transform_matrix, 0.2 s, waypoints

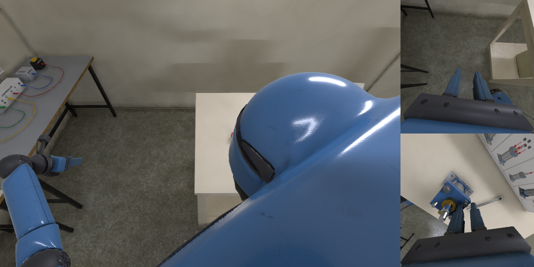R 18 -835 167, 0 -2 -100, 9 -100 2, 18. L 723 9 207, 31 -48 -82, -84 -54 0, 30. Base. Head -48 52. Camera 81 -56 876, 41 -46 -79, -74 -67 0
right matrix: 0.996 0.094 -0.003 0.018 0.094 -0.995 -0.016 -0.835 -0.005 0.016 -1.000 0.167; gripper: 0.018
left matrix: 0.447 -0.840 0.309 0.723 -0.688 -0.543 -0.481 0.009 0.571 0.003 -0.821 0.207; gripper: 0.030
base: 0.000 0.000 0.000
head: -0.839 0.908

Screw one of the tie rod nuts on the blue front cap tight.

right matrix: 0.876 0.482 -0.006 0.013 0.482 -0.875 -0.037 -0.845 -0.023 0.029 -0.999 0.167
left matrix: 0.447 -0.840 0.309 0.722 -0.688 -0.543 -0.481 0.009 0.572 0.002 -0.821 0.207
head: -0.837 0.908
